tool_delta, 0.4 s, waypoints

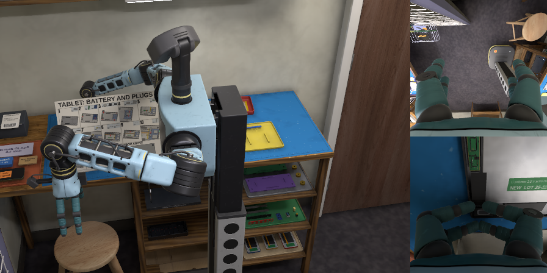R -494 1369 1908, 2 100 -7, 99 0 17, 9, tips 19 -12 109, 19 13 109, -19 6 107, -19 -6 107. L -336 937 959, 0 100 0, -16 0 99, 112, tips 19 66 131, 19 -66 131, -19 -66 131, -19 66 131. Base. Camera 2227, 0 59 81, 100 -1 0

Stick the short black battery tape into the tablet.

R500499504500500500491t500505497i500490493m500494496r500506496 L500500500 B500500500
